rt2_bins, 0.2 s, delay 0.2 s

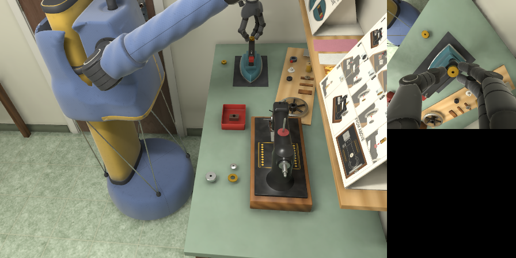R 592 292 940, 0 0 -100, 72 70 0, 24, tips 0 -23 176, 15 23 178, -15 22 178. Base. Camera 701 -1211 1801, -21 68 -70, 97 20 -9

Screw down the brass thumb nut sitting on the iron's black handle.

0 128 128 128 128 128 202 192 128 128 128 128 128 128 128 127 128 128 128 128
